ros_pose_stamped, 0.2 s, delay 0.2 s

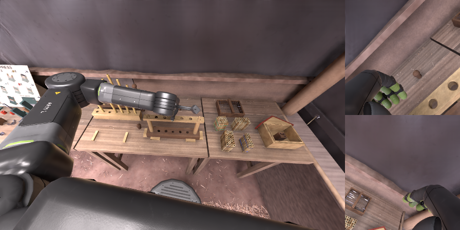R 412 -396 630, 0 0 -100, 100 0 0, 96, tips 15 -12 123, 21 106 124, 4 106 125, -13 107 122, -28 104 102. L 426 67 210, 5 2 -100, -100 2 -5, 49, tips 15 -15 124, 21 -79 126, 4 -79 125, -13 -79 121, -27 -81 109. Base. Head 10 52. Camera 66 11 671, 60 11 -79, 17 -98 0
right_pose: {position: {x: 0.4119, y: -0.3956, z: 0.6302}, orientation: {x: 0.707, y: 0.707, z: 0.002, w: 0.001}}
right_gripper: {position: 0.0960}
right_thumb: {thumb_x: 0.0150, thumb_y: -0.0119, thumb_z: 0.1231}
right_index: {index_x: 0.0211, index_y: 0.1056, index_z: 0.1242}
right_middle: {middle_x: 0.0039, middle_y: 0.1062, middle_z: 0.1253}
right_ring: {ring_x: -0.0125, ring_y: 0.1067, ring_z: 0.1216}
right_little: {little_x: -0.0282, little_y: 0.1043, little_z: 0.1022}
left_pose: {position: {x: 0.4264, y: 0.0674, z: 0.2105}, orientation: {x: -0.700, y: 0.714, z: -0.009, w: 0.026}}
left_gripper: {position: 0.0492}
left_thumb: {thumb_x: 0.0147, thumb_y: -0.0148, thumb_z: 0.1243}
left_index: {index_x: 0.0212, index_y: -0.0789, index_z: 0.1257}
left_middle: {middle_x: 0.0036, middle_y: -0.0793, middle_z: 0.1251}
left_ring: {ring_x: -0.0130, ring_y: -0.0789, ring_z: 0.1214}
left_little: {little_x: -0.0271, little_y: -0.0811, little_z: 0.1093}
base: {forward: 0.0000, left: 0.0000, turn_left: 0.000}
head: {pan: 0.175, tilt: 0.908}

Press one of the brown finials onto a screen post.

right_pose: {position: {x: 0.4114, y: -0.3953, z: 0.6305}, orientation: {x: 0.707, y: 0.707, z: 0.002, w: 0.001}}
left_pose: {position: {x: 0.4747, y: 0.0653, z: 0.2164}, orientation: {x: -0.700, y: 0.714, z: -0.007, w: 0.021}}
left_gripper: {position: 0.0495}
left_thumb: {thumb_x: 0.0145, thumb_y: -0.0147, thumb_z: 0.1244}
left_index: {index_x: 0.0211, index_y: -0.0792, index_z: 0.1257}
left_ring: {ring_x: -0.0130, ring_y: -0.0790, ring_z: 0.1213}
left_little: {little_x: -0.0269, little_y: -0.0804, little_z: 0.1095}
base: {forward: 0.0000, left: 0.0002, turn_left: 0.000}
